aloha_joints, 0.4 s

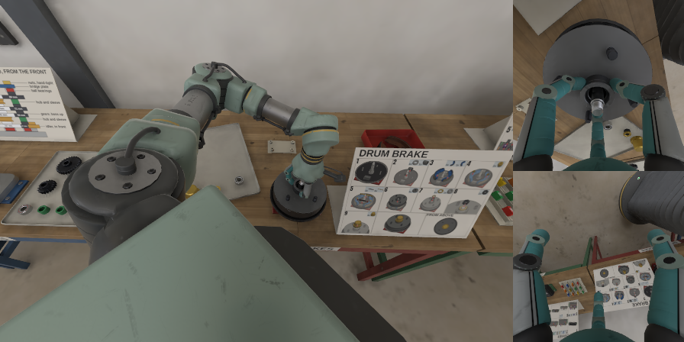R joints -10 122 25 109 -92 110 84, 364 -405 459, 0 0 -100, 0 100 0, 142, tips 0 -82 147, 71 41 147, -71 41 147. L joints 72 48 -92 118 -138 99 -93, 416 217 114, 0 0 -100, -69 -73 0, 42, tips 0 26 146, 25 -14 146, -26 -17 146. Torso joints 495. Base. Head 48 54. Camera 77 55 681, 39 44 -81, 74 -67 0
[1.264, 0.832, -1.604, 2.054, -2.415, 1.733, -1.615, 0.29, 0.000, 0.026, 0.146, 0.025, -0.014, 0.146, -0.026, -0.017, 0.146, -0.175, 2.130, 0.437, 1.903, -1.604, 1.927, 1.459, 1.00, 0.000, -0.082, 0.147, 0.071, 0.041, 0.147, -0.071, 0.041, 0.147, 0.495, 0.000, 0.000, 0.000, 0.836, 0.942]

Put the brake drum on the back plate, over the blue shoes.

[1.264, 0.835, -1.604, 2.058, -2.416, 1.733, -1.613, 0.17, 0.000, 0.028, 0.146, 0.025, -0.014, 0.147, -0.026, -0.017, 0.147, -0.172, 2.127, 0.435, 1.906, -1.605, 1.928, 1.460, 1.00, 0.000, -0.082, 0.147, 0.071, 0.041, 0.147, -0.071, 0.041, 0.147, 0.496, 0.000, 0.000, 0.000, 0.836, 0.942]
